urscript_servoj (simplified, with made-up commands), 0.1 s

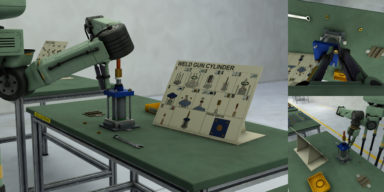R joints 45 110 -71 117 -71 101 -112, 622 103 175, 11 -11 -99, -14 98 -12, 13. Torso joints 570. Base. Camera -193 -1353 408, 56 81 -17, 82 -57 0
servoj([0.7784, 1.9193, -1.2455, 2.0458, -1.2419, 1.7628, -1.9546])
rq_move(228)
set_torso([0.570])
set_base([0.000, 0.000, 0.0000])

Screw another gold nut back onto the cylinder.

servoj([0.7940, 1.9815, -1.2776, 2.0429, -1.2052, 1.7013, -1.4800])
rq_move(236)
set_base([0.000, 0.000, -0.0001])
